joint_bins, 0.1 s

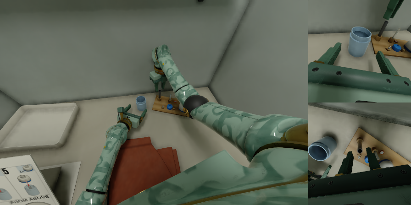R joints 53 7 -8 64 136 142 120, 582 -264 119, 0 0 -100, 15 -99 0, 34. L joints 16 -7 -31 78 37 -24 153, 527 -96 60, 70 -65 -30, -68 -74 0, 90. Torso joints 368. Base. Camera 126 -30 600, 58 -25 -77, -39 -92 0

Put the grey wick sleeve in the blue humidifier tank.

128 128 128 128 128 128 128 79 128 128 128 128 128 128 128 209 128 128 128 128
